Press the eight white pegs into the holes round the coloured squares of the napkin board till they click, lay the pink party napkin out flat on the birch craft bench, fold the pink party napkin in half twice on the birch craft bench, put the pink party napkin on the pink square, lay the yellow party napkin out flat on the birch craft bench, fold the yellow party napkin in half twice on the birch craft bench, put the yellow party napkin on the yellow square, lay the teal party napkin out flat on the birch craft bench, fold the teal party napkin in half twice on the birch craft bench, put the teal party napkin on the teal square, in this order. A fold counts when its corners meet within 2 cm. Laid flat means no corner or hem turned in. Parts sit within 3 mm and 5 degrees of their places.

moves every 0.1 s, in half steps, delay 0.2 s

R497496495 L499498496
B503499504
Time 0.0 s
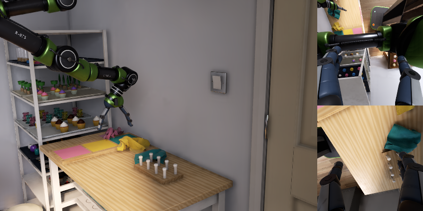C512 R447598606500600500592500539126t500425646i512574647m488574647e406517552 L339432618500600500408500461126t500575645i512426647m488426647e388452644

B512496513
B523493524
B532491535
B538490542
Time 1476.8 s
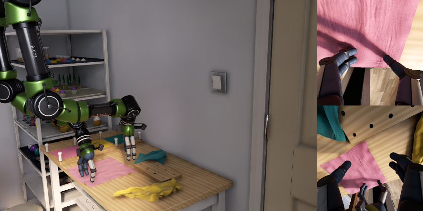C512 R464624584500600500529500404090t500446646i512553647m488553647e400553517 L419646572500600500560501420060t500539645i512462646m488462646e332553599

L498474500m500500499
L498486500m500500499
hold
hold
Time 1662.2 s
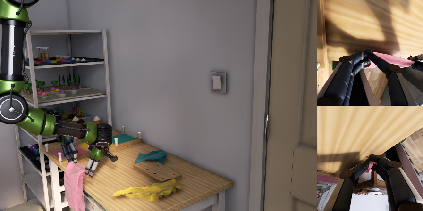C512 R424639567458590514484508402000t500496646i512506647m488503648e377551502 L398639602532593481566463435000t500506646i512495647m488495647e304549586

R535502527503506482500 L537502528507504505500
R536500525503506482500 L538502526507504505500
R536500525503506482500 L538502526507504507500
R536500525504506480500 L538500526
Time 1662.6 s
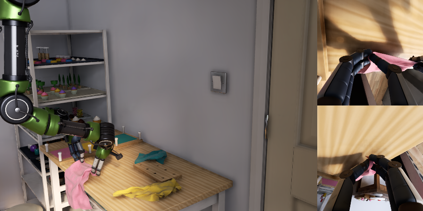C512 R431640571466593516482511402000t500496646i512506647m488503648e381552503 L404640607529594483566467433000t500506646i512495647m488495647e310551590

R535500527504506480500 L538498526505502505500
R535500527503506482500 L538500526507502505500
R535500527503506482500 L540498526507504505500
R535500527503504486500 L539498528505502505500
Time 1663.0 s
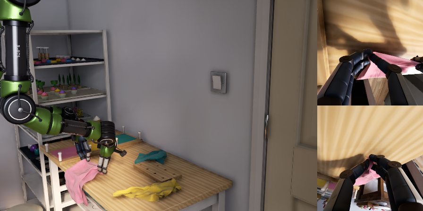C512 R437640576477595519480515403000t500496646i512506647m488503648e382552504 L411641611526595485566471431000t500506646i512495647m488495647e317553594

R536500525 L539498528
R538500526 L539498528
R540498526 L539498528
R538500526 L537500528
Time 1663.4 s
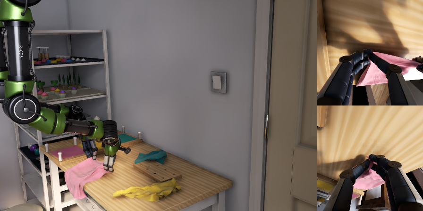C512 R443641581484596521479517404000t500497646i512506647m488503648e385553506 L417641616523597487566475429000t500506646i512495647m488495647e324553598

R538498526 L537498528
R538498526 L537498528
R535498527 L535498527
R532498525 L530498522
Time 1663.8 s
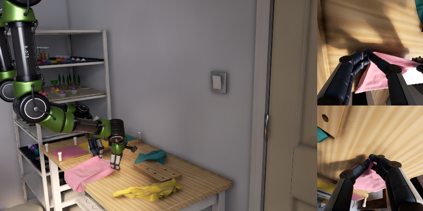C512 R450641586484596521479517404000t500497646i512506647m488503648e391553510 L424641621523597487566475429000t500506646i512495647m488495647e331553602

R523500519 L523498517
R514500511 L513498509
hold
R500498500
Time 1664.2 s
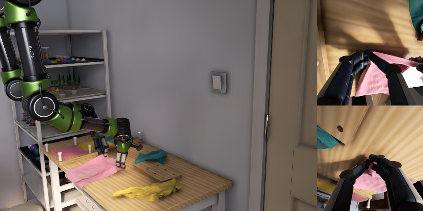C512 R455641590484596521479517404000t500497646i512506647m488503648e397553514 L429641625523597487566475429000t500506646i512495647m488495647e337552606

hold
hold
hold
hold
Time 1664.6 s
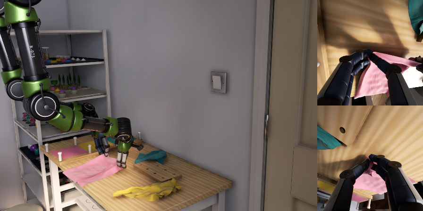C512 R456641590484597521479517404000t500497646i512506647m488503648e398553515 L429641625523597488566475429000t500506646i512495647m488495647e338552606

hold
L498500500
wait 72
R500500500 L500500500500502502500
R504500503495500503500 L502500502497502505500
R505502505491498504500 L505502507494504509500
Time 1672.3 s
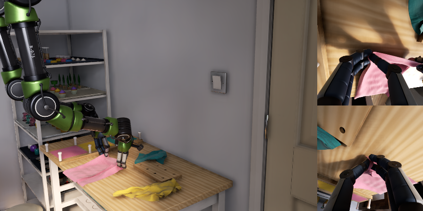C512 R456641590484597521479517404000t500497646i512506647m488503648e398553515 L429641625523597487566475429000t500506646i512495647m488495647e338552606

R507504507489498506500 L506504509491504513500
R508504510488498508500 L506506509491504516500
R508504510488498508500 L508506510490504518500
R508504510486498507500 L508506510490504518500
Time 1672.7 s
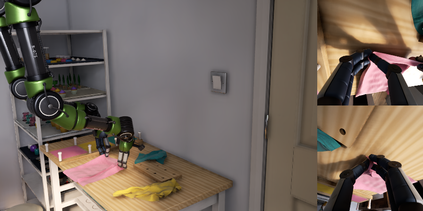C512 R457642591482597516479512403000t500497646i512506647m488503648e400553517 L430641626517597484566476429000t500506646i512495647m488495647e342552609

R509506508486498509500 L508506510491506516500
R510504510486498509500 L508506510491506516500
R509504508488498508500 L508506510491506516500
R507502507489498506500 L507504507491504515500
